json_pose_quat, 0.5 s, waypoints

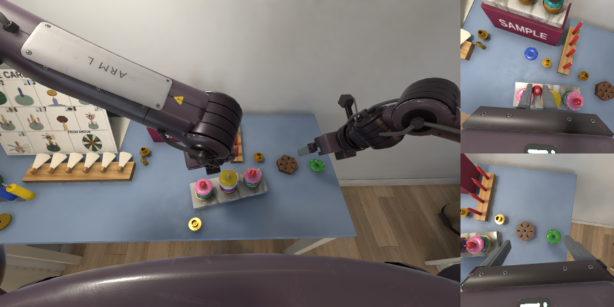R 457 -284 153, 41 10 -91, 22 -97 -1, 110. L 420 43 163, 41 9 -91, 21 -98 0, 20. Base. Head -2 56. Camera 126 -5 635, 56 -2 -83, -4 -100 0
{"right": {"position": [0.457, -0.284, 0.153], "rotation": [0.027, -0.970, -0.109, -0.216], "gripper": 0.110}, "left": {"position": [0.420, 0.043, 0.163], "rotation": [0.025, -0.970, -0.104, -0.216], "gripper": 0.020}, "base": [0.000, 0.000, 0.000], "head": [-0.036, 0.979]}

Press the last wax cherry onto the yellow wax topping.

{"right": {"position": [0.457, -0.283, 0.153], "rotation": [0.023, -0.971, -0.107, -0.215]}, "left": {"position": [0.405, 0.005, 0.152], "rotation": [0.024, -0.971, -0.104, -0.216], "gripper": 0.012}, "head": [-0.040, 0.978]}
